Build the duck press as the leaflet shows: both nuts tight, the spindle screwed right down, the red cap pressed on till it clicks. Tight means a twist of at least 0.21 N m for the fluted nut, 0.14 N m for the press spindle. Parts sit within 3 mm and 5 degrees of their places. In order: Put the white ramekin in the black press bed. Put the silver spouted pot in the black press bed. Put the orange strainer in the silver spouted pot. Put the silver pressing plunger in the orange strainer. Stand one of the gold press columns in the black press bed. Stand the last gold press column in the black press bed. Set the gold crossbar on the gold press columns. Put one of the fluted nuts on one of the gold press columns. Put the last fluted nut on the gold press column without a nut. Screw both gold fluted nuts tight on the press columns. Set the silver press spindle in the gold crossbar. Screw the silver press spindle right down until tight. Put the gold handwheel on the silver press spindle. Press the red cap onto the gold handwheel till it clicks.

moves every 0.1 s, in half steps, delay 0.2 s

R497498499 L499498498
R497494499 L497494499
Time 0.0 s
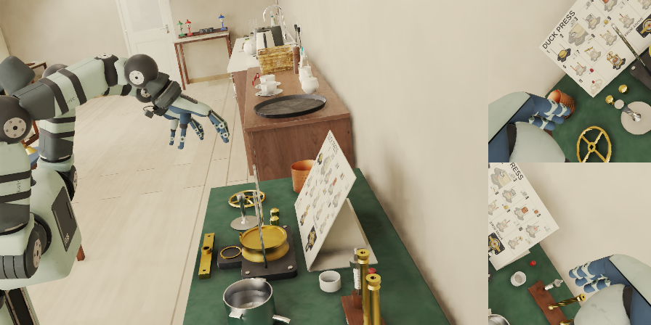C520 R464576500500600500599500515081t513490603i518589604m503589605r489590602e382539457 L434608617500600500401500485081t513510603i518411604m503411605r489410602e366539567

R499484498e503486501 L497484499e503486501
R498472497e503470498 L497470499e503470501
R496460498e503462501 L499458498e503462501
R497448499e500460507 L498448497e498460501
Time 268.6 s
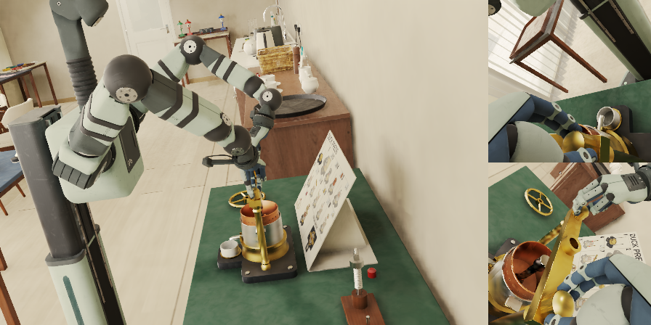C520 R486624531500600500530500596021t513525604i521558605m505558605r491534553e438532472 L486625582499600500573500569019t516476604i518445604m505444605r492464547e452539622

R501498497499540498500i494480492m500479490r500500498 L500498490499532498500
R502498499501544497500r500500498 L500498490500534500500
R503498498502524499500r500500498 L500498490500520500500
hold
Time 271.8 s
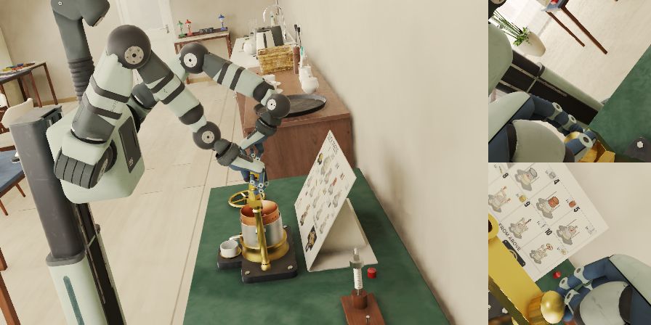C520 R488624529502600499600499504000t514555594i521550605m504537599r491537547e434519500 L486625582498600501599502490000t524450593i518451603m509448603r492464547e454542599

R488478511502478503500t499465510i499509499m500524505r500499505 L505496489498500497500i501497501
R490472510501470502500t499462510i500515499m501526504r501497506 Lt501516508i500498500m501496501
R492478506501452502500t498461507i499516500m501523503r500499506 L505488497t499517508i500499500m500497501
R500492500501428502500i500509500m501511501e502530400 L508474497t498517507i500498500m500497500
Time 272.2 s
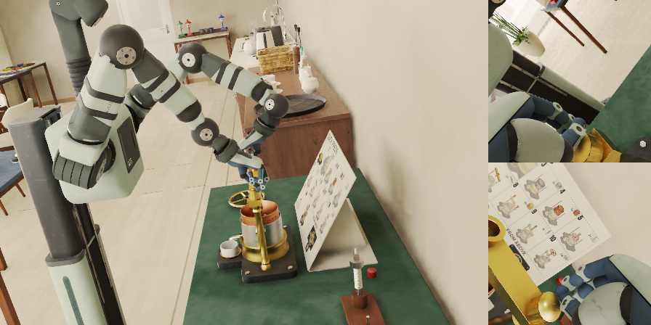C520 R486619531501600500598499518015t514531603i520559605m504558604r492534552e431518493 L485624581500600500599500489000t529452594i519446604m508445604r492464547e454542598

R503500498501412502500t500491500m501504500e508544398 L507464495t497520506i500495500m500495500
R499500496500410500500 L502462496t492527505i500490501m499491501r500501504
R496496498500408500500t500501500 L496468501t488523504i500487501m499489501
R495496503500408500500 L493482505t489513502i501490501m498492501r500501504
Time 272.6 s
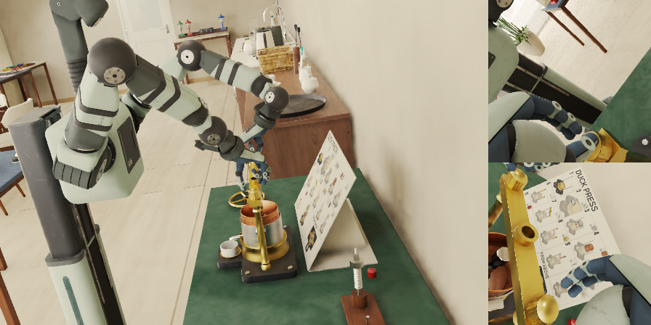C520 R487619530500600500570500571045t513510604i520568605m506568605r491534555e431525474 L487618580500600500599500489023t526476602i519441605m508439605r492464547e452539601

R496498505501430497500 Lt492504501i501495500m499497500r500501504
R499498503502466499500 Li501499500m499500500r500501504
R498498501500492500500 Lt498500500i500501500r500501504
hold
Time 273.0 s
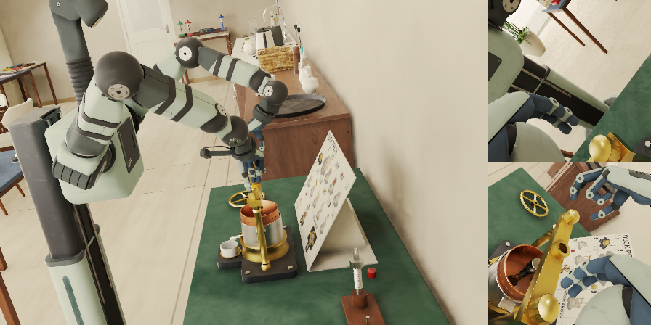C520 R487618530500600500528499596045t513511604i520568605m506568605r491534556e435529471 L487616581500600500599500489045t514489605i520432605m506432605r492466553e452538601

Lt499500500
hold
L498500504
R499500506 L497500507
